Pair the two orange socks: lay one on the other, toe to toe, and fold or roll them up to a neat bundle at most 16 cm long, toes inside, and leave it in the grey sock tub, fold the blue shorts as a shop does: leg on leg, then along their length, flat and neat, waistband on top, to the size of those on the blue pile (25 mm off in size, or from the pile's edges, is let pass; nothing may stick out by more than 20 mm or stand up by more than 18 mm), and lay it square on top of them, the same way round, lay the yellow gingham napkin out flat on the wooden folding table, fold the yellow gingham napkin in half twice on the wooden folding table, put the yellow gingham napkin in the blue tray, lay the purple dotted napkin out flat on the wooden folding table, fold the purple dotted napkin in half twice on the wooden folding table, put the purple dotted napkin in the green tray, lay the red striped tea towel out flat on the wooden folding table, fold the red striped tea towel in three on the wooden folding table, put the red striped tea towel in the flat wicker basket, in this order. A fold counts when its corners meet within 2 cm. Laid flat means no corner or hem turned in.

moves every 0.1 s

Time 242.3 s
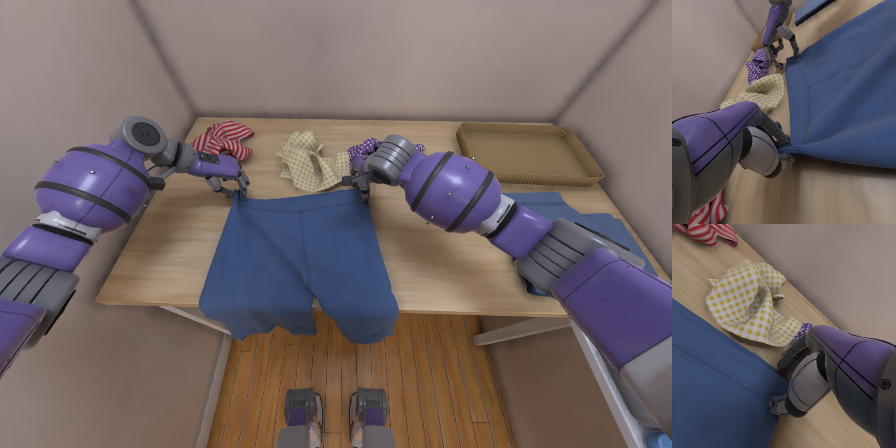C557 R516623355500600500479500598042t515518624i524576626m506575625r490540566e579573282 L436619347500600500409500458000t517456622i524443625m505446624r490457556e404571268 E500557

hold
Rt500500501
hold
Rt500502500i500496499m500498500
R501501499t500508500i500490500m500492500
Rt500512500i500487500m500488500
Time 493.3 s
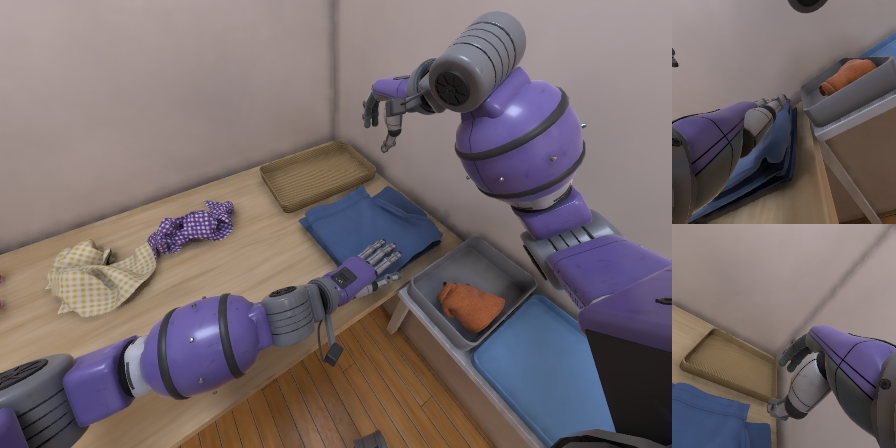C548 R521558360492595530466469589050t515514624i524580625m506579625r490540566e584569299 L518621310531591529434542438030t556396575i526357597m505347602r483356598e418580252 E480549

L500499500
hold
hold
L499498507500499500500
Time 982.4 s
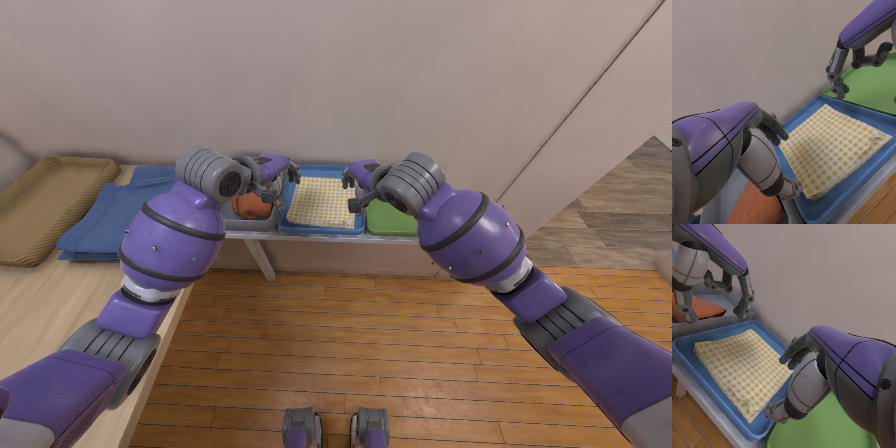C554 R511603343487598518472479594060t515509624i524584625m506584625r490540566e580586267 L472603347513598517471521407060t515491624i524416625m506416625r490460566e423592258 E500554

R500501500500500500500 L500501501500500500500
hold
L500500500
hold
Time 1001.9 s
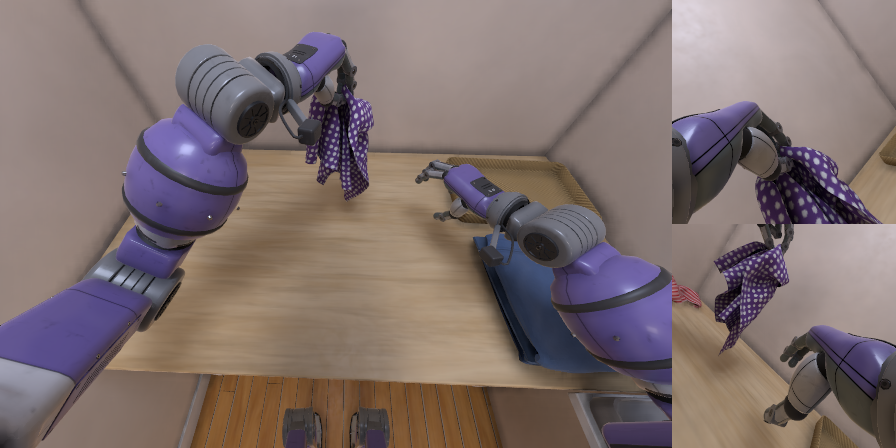C554 R551594335476584549462446575069t515505624i524589625m506589625r490540566e606581229 L503548352535575557462567436000t514460623i524448624m506448624r490457556e431579280 E500554

R498495497501498501500 L487469493505499497500
R498495497501497501500 L487468492505499497500
R498495498501497501500 L487469492505499497500
R498496498501498501500 L488470492505499497500
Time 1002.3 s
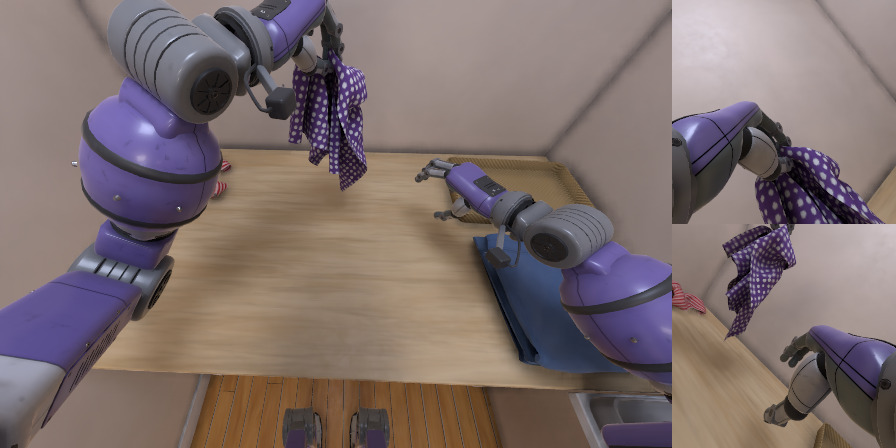C554 R550592334473583549460444573069t515505624i524589625m506589625r490540566e608578229 L497534349537568563466573441000t514460623i524448624m506448624r490457556e428576281 E500554

R498496498501498500500 L490475494504499498500
R499497498501498500500 L493482496503499499500
L497491498502500499500
R500500500
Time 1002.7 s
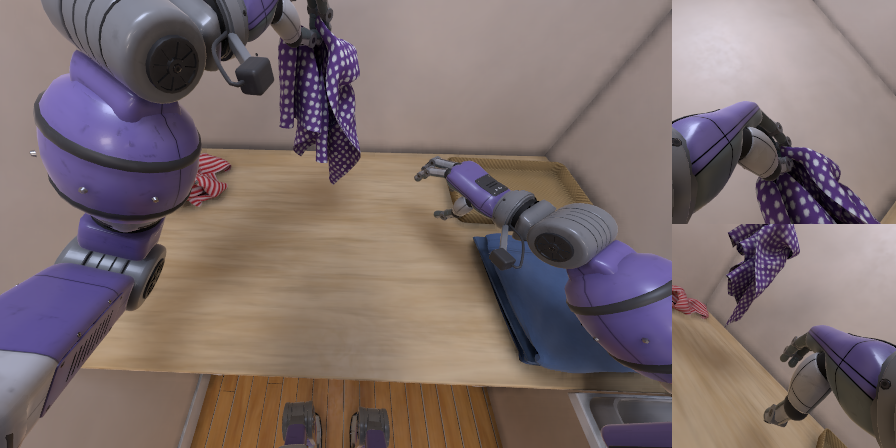C554 R549590333471582549459443571069t515505624i524589625m506589625r490540566e609577229 L494526347538564566468577444000t514460623i524448624m506448624r490457556e427573283 E500554

hold
hold
hold
L500500500 B499500500
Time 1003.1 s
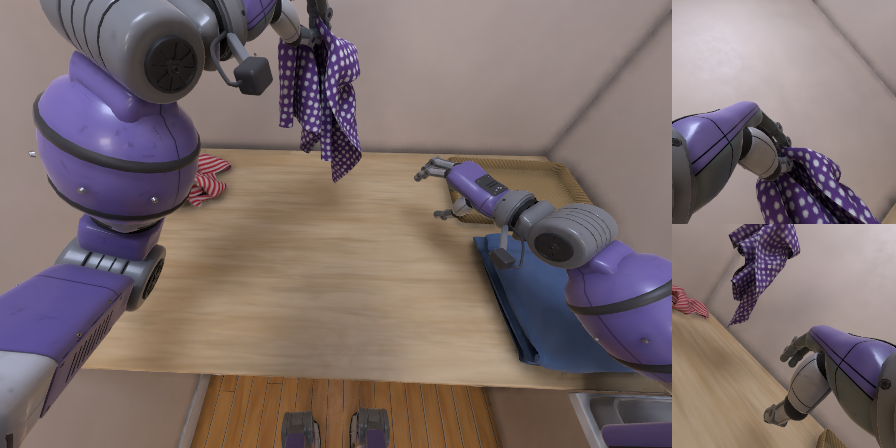C554 R549590333471582549459443571069t515505624i524589625m506589625r490540566e609577229 L494526347538564566468577444000t514460623i524448624m506448624r490457556e427573283 E500554

B492502500
B478505500
B463508500
B453510500
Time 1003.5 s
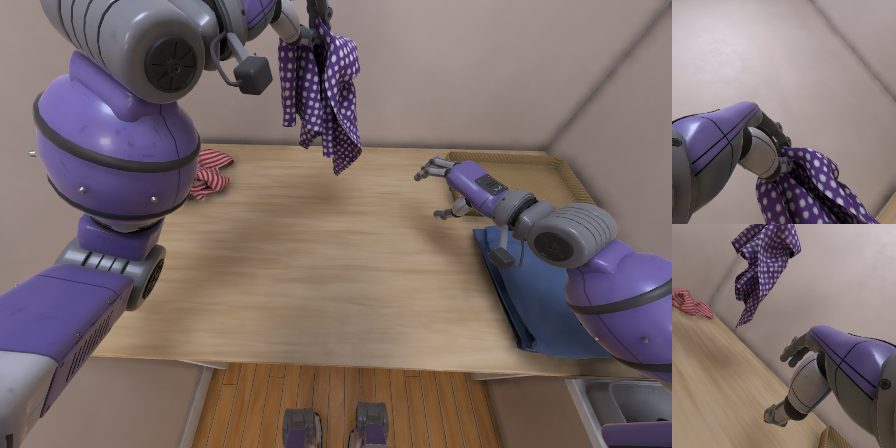C554 R549591333471582549459443571069t515505624i524589625m506589625r490540566e609576228 L494526347538564566468576444000t514460623i524448624m506448624r490457556e426573282 E500555

B451510500
L500500501 B455509500
B468507500
B485504500
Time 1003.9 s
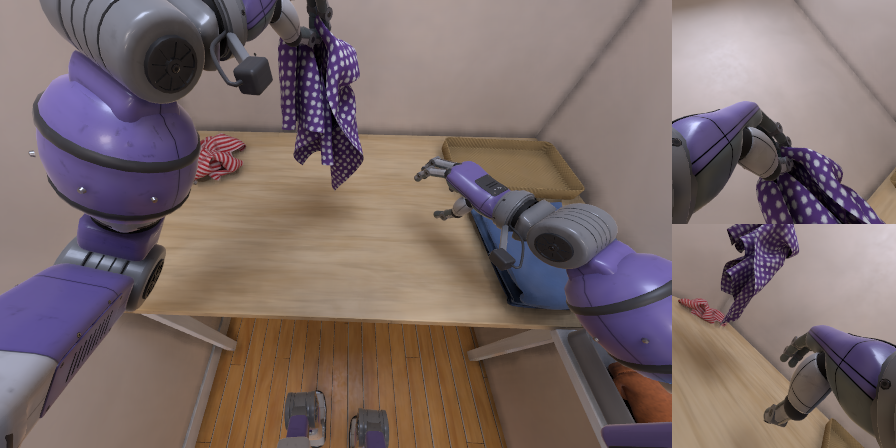C554 R549590334471582550459442571069t515505624i524589625m506589625r490540566e609577230 L494525347538564567468577445000t514460623i524448624m506448624r490457556e427574284 E500554

hold
hold
hold
hold
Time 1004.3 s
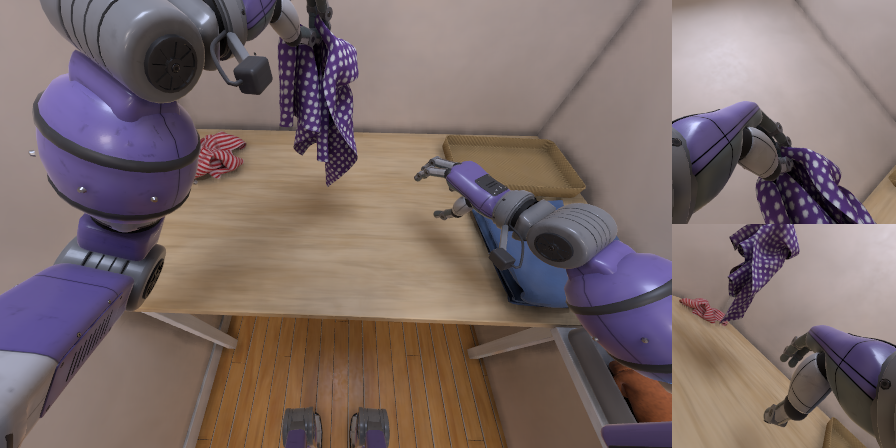C554 R549591333471582549459443571069t515505624i524589625m506589625r490540566e609577228 L494526347538564566468577444000t514460623i524448624m506448624r490457556e426573283 E500554

hold
hold
hold
hold
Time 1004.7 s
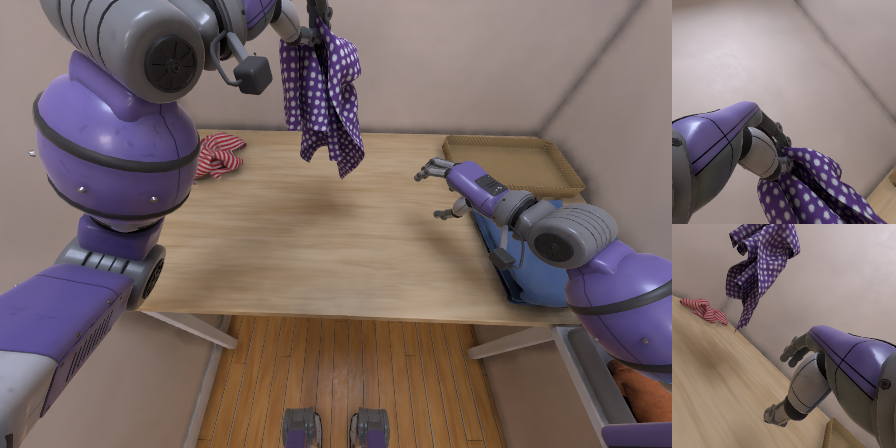C554 R549590333471582549459443571069t515505624i524589625m506589625r490540566e609577228 L494526347538564566468577444000t514460623i524448624m506448624r490457556e427573283 E500554

hold
hold
hold
hold
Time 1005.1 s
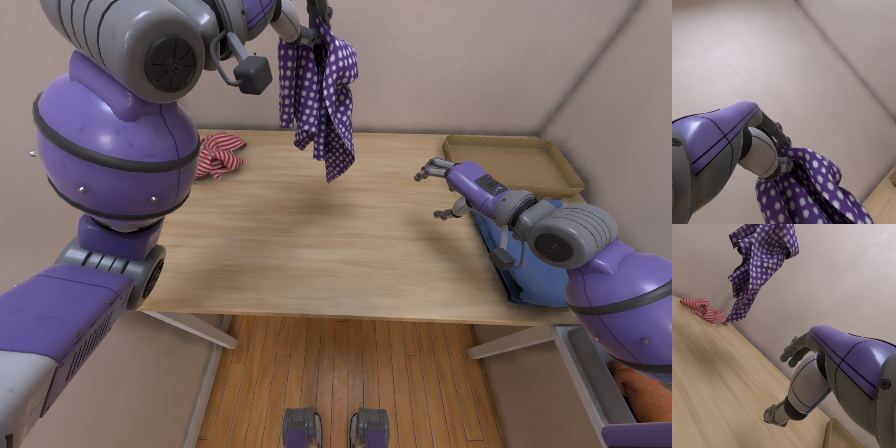C554 R549590333471582549459443571069t515505624i524589625m506589625r490540566e609577229 L494526347538564566468577444000t514460623i524448624m506448624r490457556e427573283 E500554

hold
hold
hold
hold
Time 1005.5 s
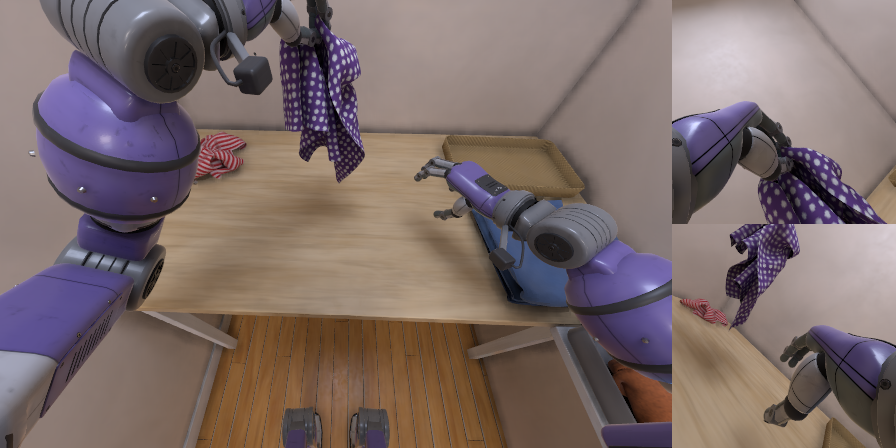C554 R549590333471582549459443571069t515505624i524589625m506589625r490540566e609577229 L494526347538564566468577444000t514460623i524448624m506448624r490457556e427573283 E500554

hold
hold
hold
hold
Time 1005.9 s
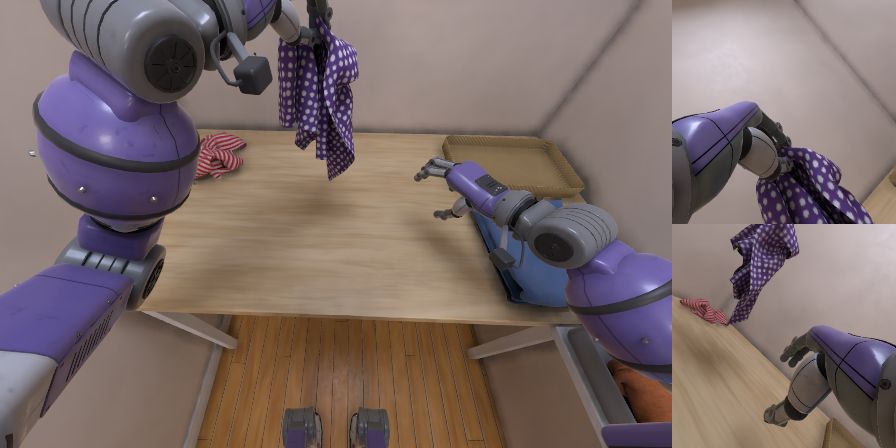C554 R549590333471582549459443571069t515505624i524589625m506589625r490540566e609577229 L494526347538564566468577444000t514460623i524448624m506448624r490457556e427573283 E500554

hold
hold
hold
hold
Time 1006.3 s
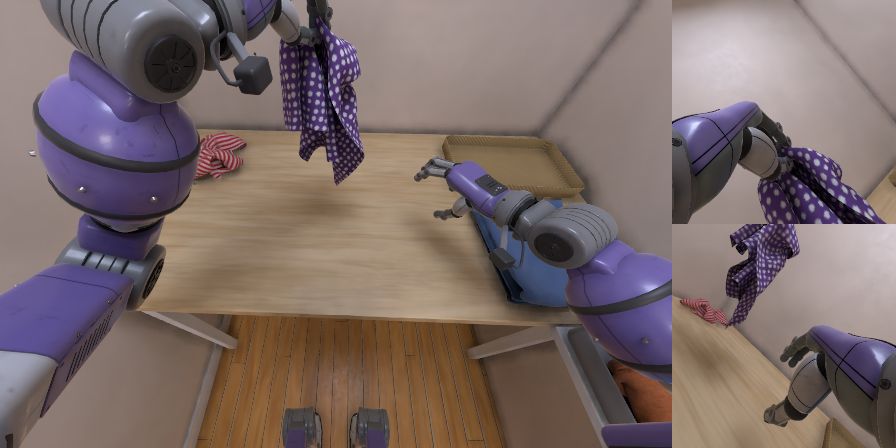C554 R549590333471582549459443571069t515505624i524589625m506589625r490540566e609577229 L494526347538564566468577444000t514460623i524448624m506448624r490457556e427573283 E500554

hold
hold
hold
hold
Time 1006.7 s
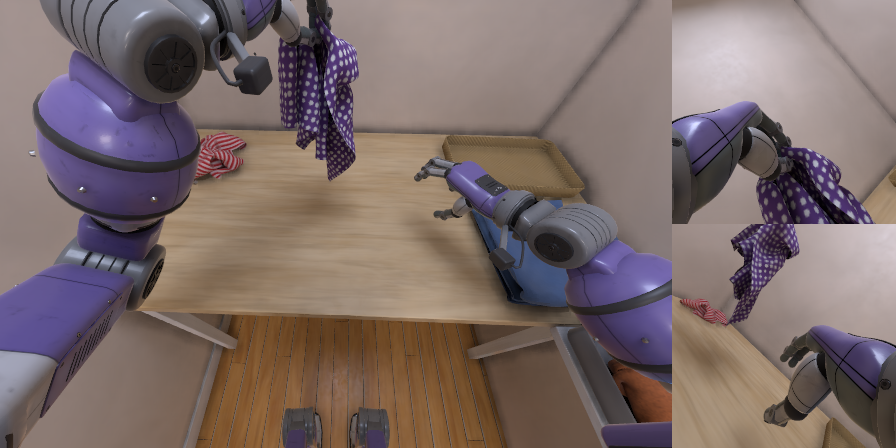C554 R549590333471582549459443571069t515505624i524589625m506589625r490540566e609577229 L494526347538564566468577444000t514460623i524448624m506448624r490457556e427573283 E500554

hold
hold
hold
hold
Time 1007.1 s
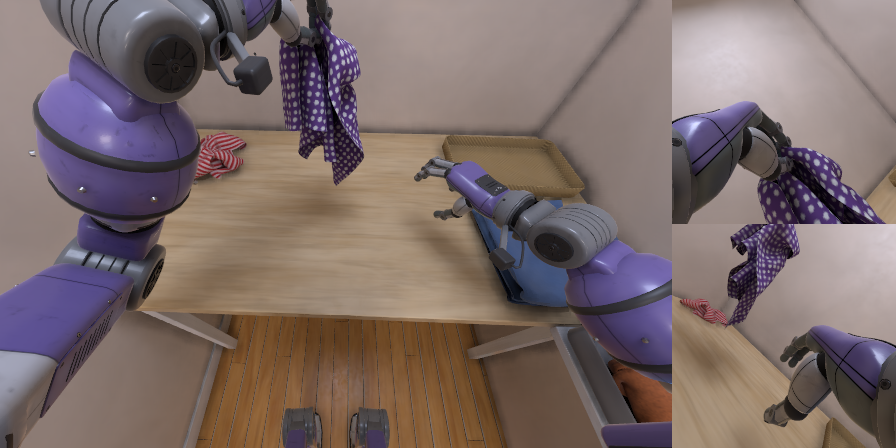C554 R549590333471582549459443571069t515505624i524589625m506589625r490540566e609577229 L494526347538564566468577444000t514460623i524448624m506448624r490457556e427573283 E500554

hold
hold
hold
hold
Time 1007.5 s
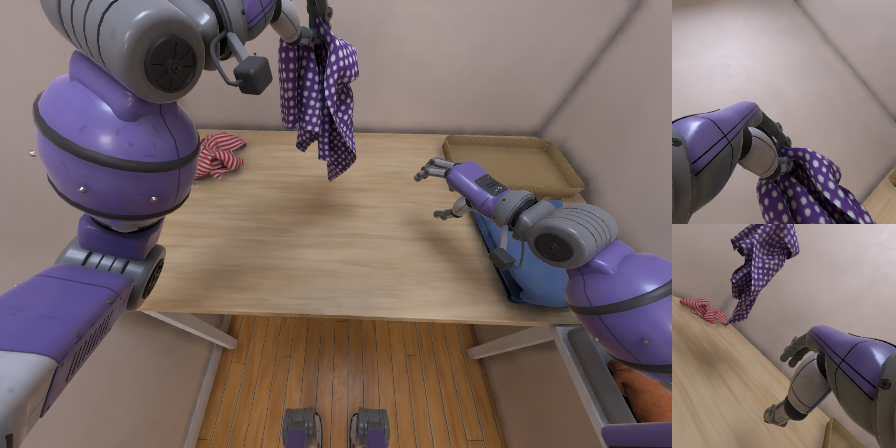C554 R549590333471582549459443571069t515505624i524589625m506589625r490540566e609577229 L494526347538564566468577444000t514460623i524448624m506448624r490457556e427573283 E500554

hold
hold
hold
hold
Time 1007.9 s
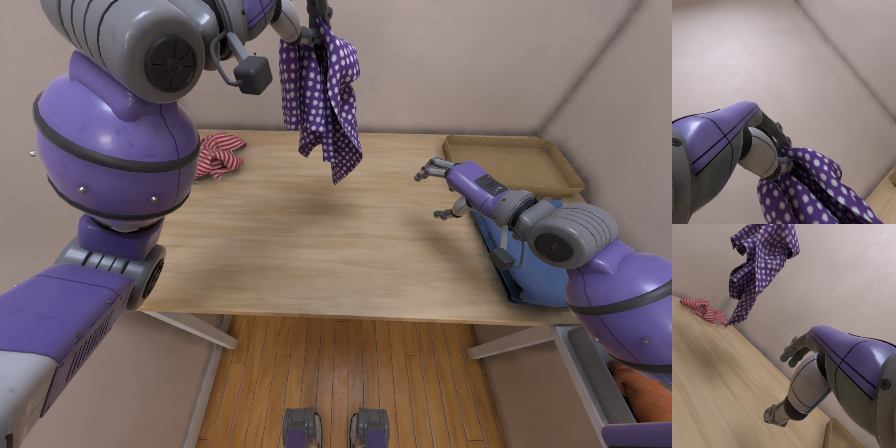C554 R549590333471582549459443571069t515505624i524589625m506589625r490540566e609577229 L494526347538564566468577444000t514460623i524448624m506448624r490457556e427573283 E500554

hold
hold
hold
hold
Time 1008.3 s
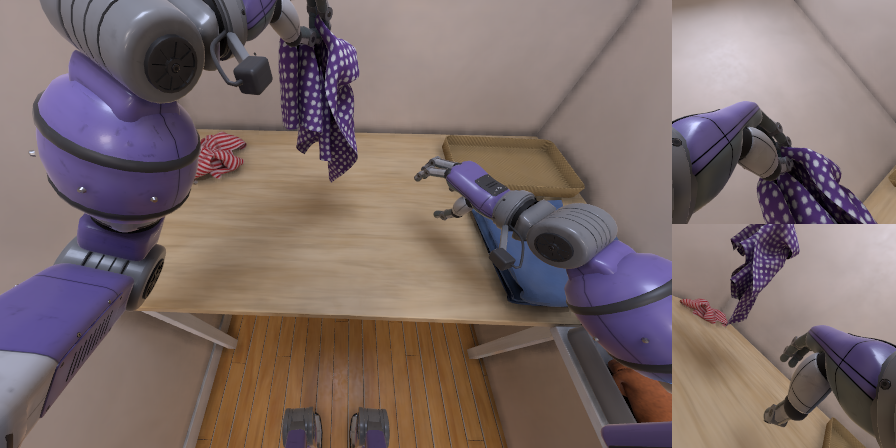C554 R549590333471582549459443571069t515505624i524589625m506589625r490540566e609577229 L494526347538564566468577444000t514460623i524448624m506448624r490457556e427573283 E500554

hold
hold
hold
hold
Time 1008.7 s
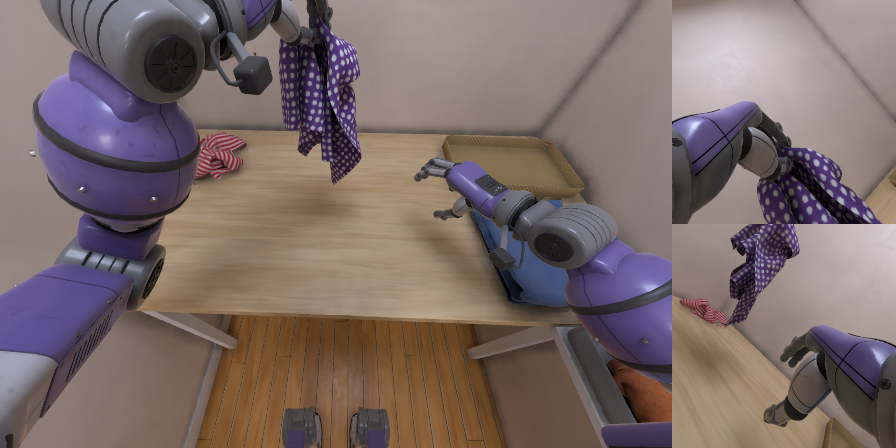C554 R549590333471582549459443571069t515505624i524589625m506589625r490540566e609577229 L494526347538564566468577444000t514460623i524448624m506448624r490457556e427573283 E500554

hold
hold
hold
hold
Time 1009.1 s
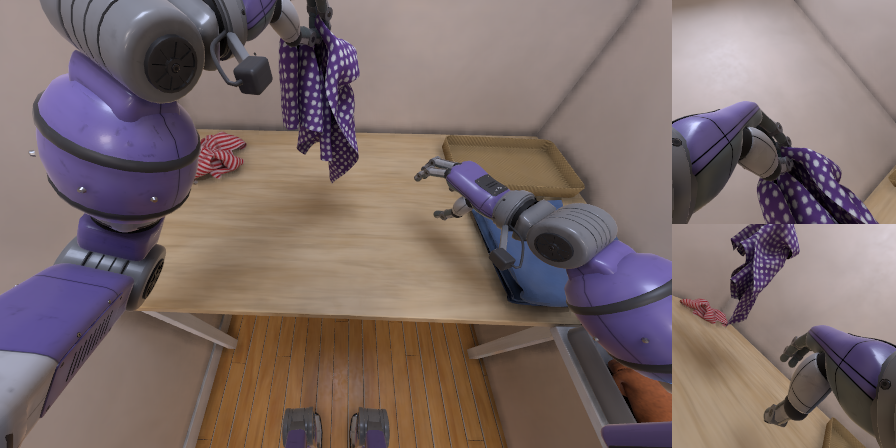C554 R549590333471582549459443571069t515505624i524589625m506589625r490540566e609577229 L494526347538564566468577444000t514460623i524448624m506448624r490457556e427573283 E500554

hold
hold
hold
hold
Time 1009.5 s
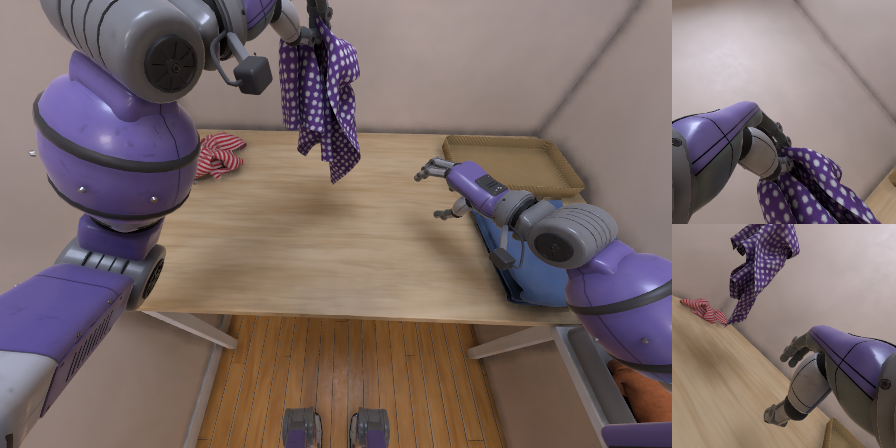C554 R549590333471582549459443571069t515505624i524589625m506589625r490540566e609577229 L494526347538564566468577444000t514460623i524448624m506448624r490457556e427573283 E500554

hold
hold
hold
hold
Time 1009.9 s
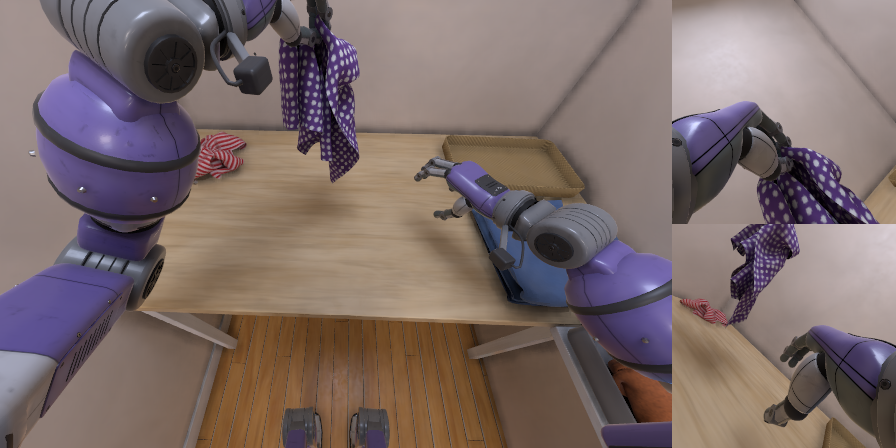C554 R549590333471582549459443571069t515505624i524589625m506589625r490540566e609577229 L494526347538564566468577444000t514460623i524448624m506448624r490457556e427573283 E500554

hold
hold
hold
hold
hold
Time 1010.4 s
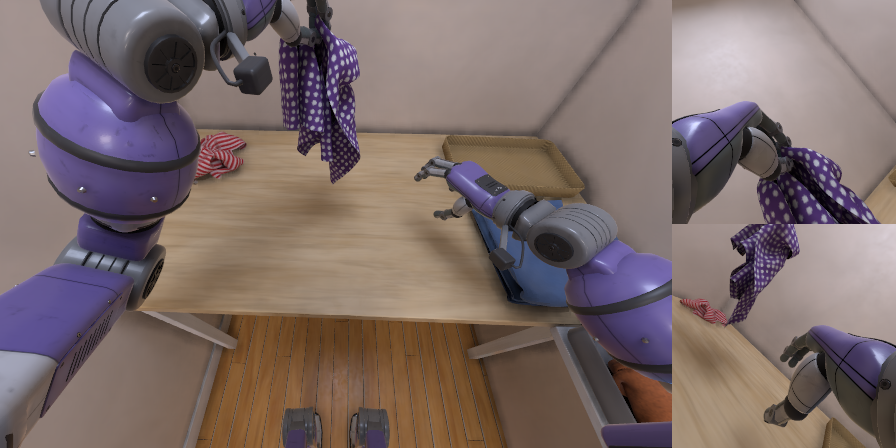C554 R549590333471582549459443571069t515505624i524589625m506589625r490540566e609577229 L494526347538564566468577444000t514460623i524448624m506448624r490457556e427573283 E500554

hold
hold
hold
hold
hold
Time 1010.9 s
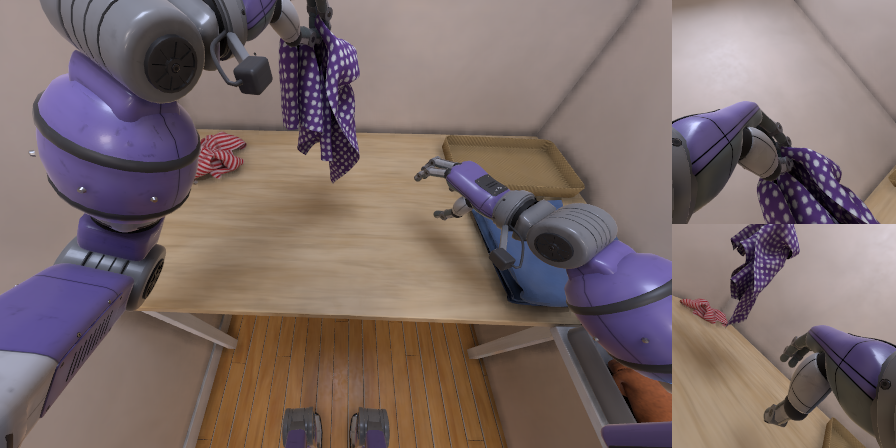C554 R549590333471582549459443571069t515505624i524589625m506589625r490540566e609577229 L494526347538564566468577444000t514460623i524448624m506448624r490457556e427573283 E500554

hold
hold
hold
hold
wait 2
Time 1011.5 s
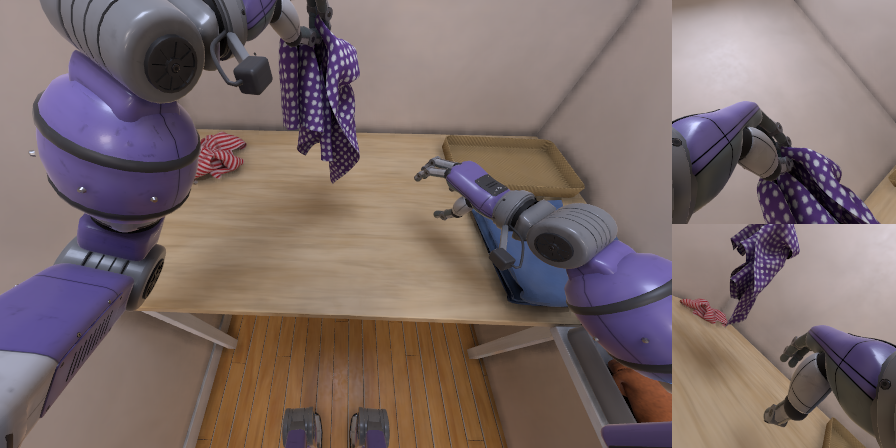C554 R549590333471582549459443571069t515505624i524589625m506589625r490540566e609577229 L494526347538564566468577444000t514460623i524448624m506448624r490457556e427573283 E500554

hold
hold
hold
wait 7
R500500500499501503500t500502500i500499500m500499500 L501500500500499500500
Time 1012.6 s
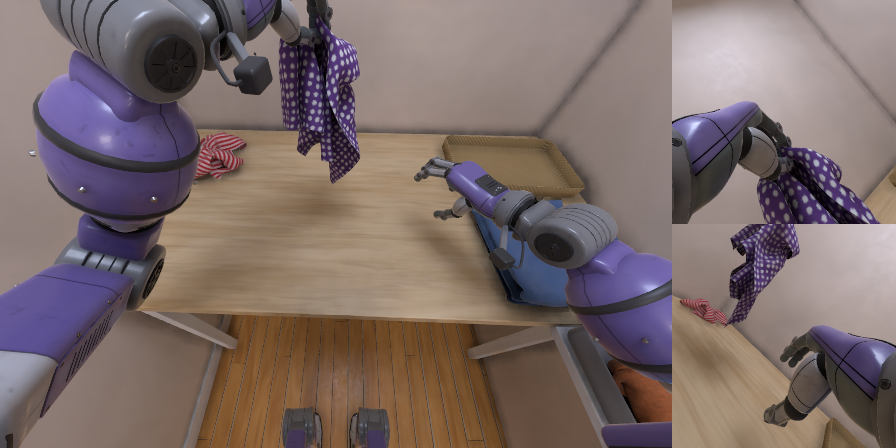C554 R549590333471582549459443571069t515505624i524589625m506589625r490540566e609577229 L494526347538564566468577444000t514460623i524448624m506448624r490457556e427573283 E500554

R500500500497502506500t500505500i500495500m500495500 L502499500500498500500
R501499500496503509500t500505500 L503498499500497500500
R501499499495503511500t500505500i500495500m500495500 L503499499500496500500
R501499499495503512500i500498500m500498500 L504499500500495500500
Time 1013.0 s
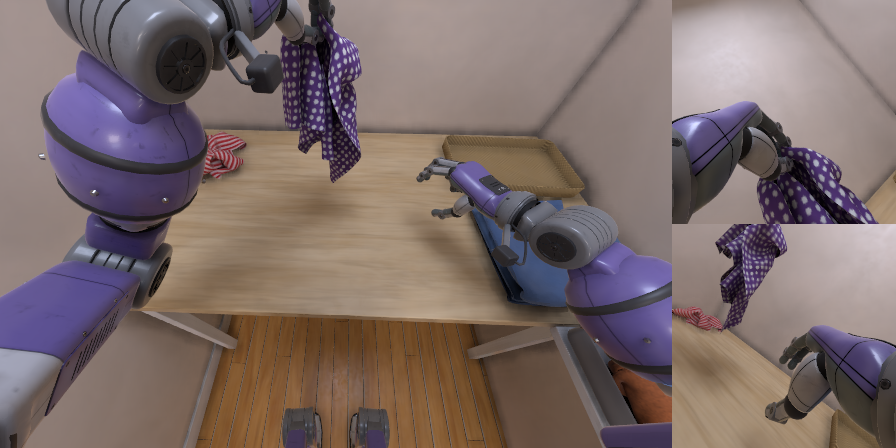C554 R549590333463581546468442575059t515510624i524584625m506584625r490540566e609578228 L495525347535564568471577443000t514460623i524448624m506448624r490457556e429573284 E500554

R501499500494504513500t500513499i499494499m500494499r500500498 L504499500500495500500
R501499500494504513500t500502500i500499500m500499500r500500501 L504498499500495500500
R500500499495504513500t500498500r500500501 L504498499500495500500
R500500499495504513500 L504499500500495500500
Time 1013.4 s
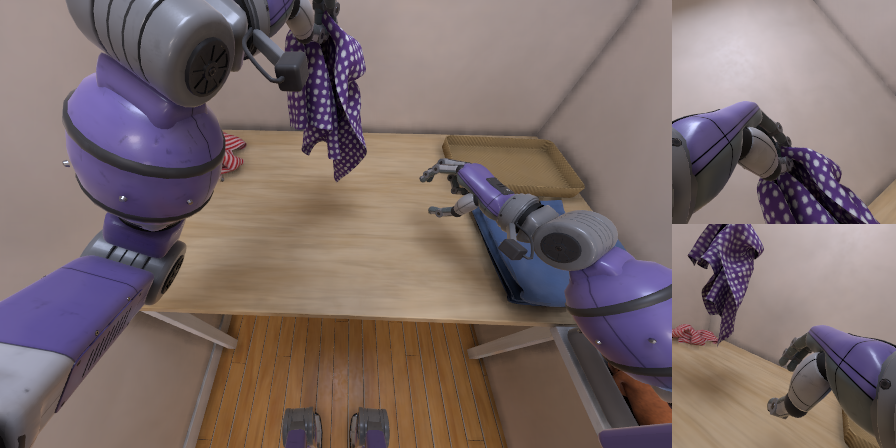C554 R549590333450576542484444582052t515515624i524582625m506581625r490540566e607580226 L497525347530564571475577441000t514460623i524448624m506448624r490457556e433573286 E500554

R501499500494504512500 L504499500500496500500
R501499500494504512500 L504499500500496500500
R500499499495504513500 L504499500500495501500
R500499499495504513500 L503498500500495500500
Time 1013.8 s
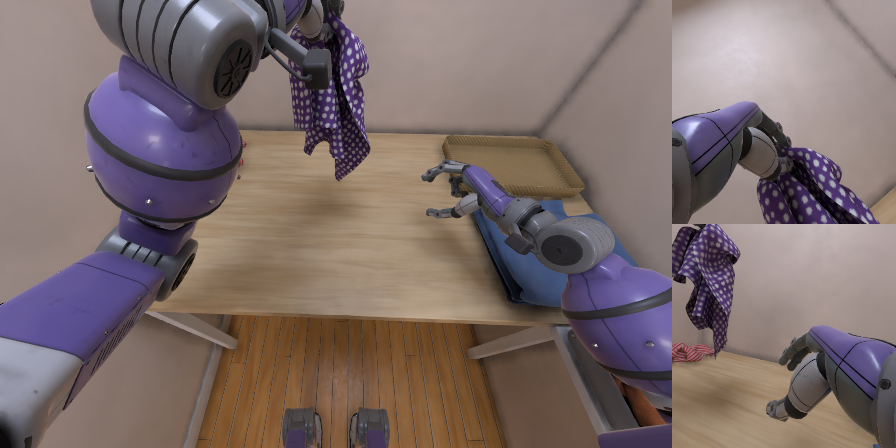C554 R549589332439569539499450587054t515512624i524582625m506582625r490540566e604582224 L498524347525564572479577439000t514460623i524448624m506448624r490457556e437573287 E500554

R501500499494504513500 L504498499500495500500
R501500499494503513500 L504499500500495500500e505495505
R501500499495503512500 L504499500500495500500e502493506
R500500499495504512500 L503499500500496500500e501492506
